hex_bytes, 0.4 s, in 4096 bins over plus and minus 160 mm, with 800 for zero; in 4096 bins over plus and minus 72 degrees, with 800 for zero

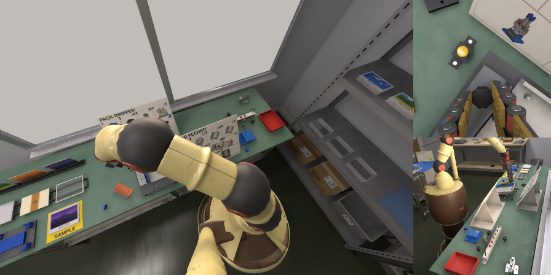R -426 818 282, -8 98 19, 48 -13 87, 26. Base. Camera 955, 1 88 47, 100 -1 0

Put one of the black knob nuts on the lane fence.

803802827800800800DF2800800800
